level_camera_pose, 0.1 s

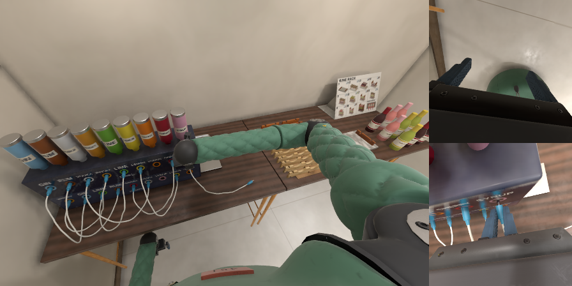R -122 604 459, -14 86 48, 96 0 28, 12. L -340 1178 217, 0 100 0, 96 0 28, 110. Base. Camera 1607, 0 72 69, 100 0 0
R469651365486586548596500528012 L415794304500600500596500528110 B500500500

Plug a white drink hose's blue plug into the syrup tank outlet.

R469651366486586548596500528000
